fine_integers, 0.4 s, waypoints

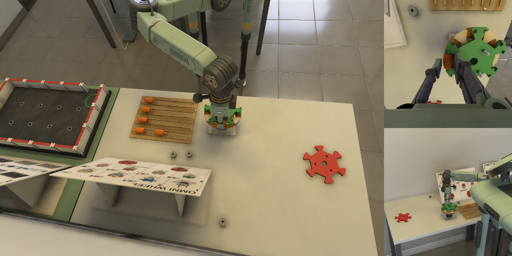R 742 83 118, 0 0 -100, -100 -1 0, 27. Base. Camera 1153 135 838, -45 -18 -88, -17 98 -12
74214,8257,11827,22276,-22143,-23,2732,0,0,0

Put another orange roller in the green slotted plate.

74185,8191,12990,22269,-22181,4,2734,-8,-31,-5
